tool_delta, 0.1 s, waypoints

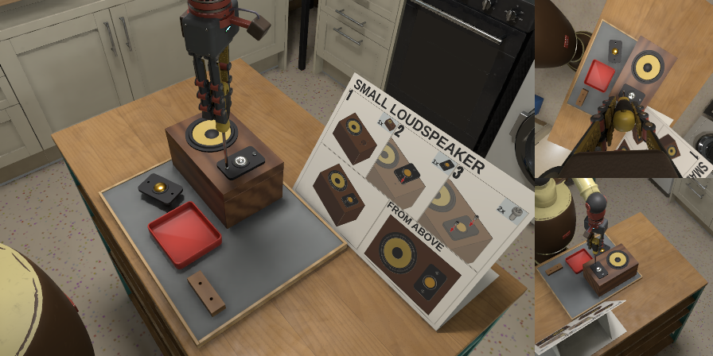R -84 505 637, 0 100 0, 38 0 92, 30. Camera 803, 0 74 67, 100 0 0

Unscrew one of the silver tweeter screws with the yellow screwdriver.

R500500497500500477491
